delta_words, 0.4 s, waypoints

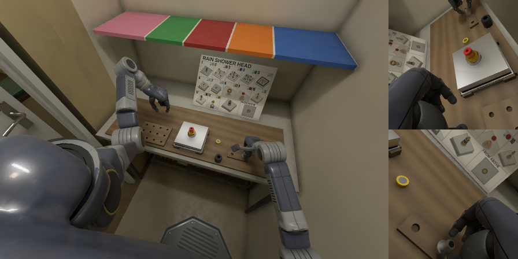R 240 624 339, 0 100 0, 13 0 99, 11, tips 15 29 124, 15 66 125, 7 43 74, -10 40 66, -21 39 59. L -162 534 530, 0 100 0, -100 0 8, 20, tips 15 -22 124, 15 -72 125, 6 -43 74, -10 -40 66, -21 -39 60. Camera 689, 0 80 61, 100 0 0

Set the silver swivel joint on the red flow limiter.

R right 1 down 8 open 3t500498501i500501501m500500500r500500500l500500501 L right 0 close 1t500501500i500500500m500500500r500500501l500500500
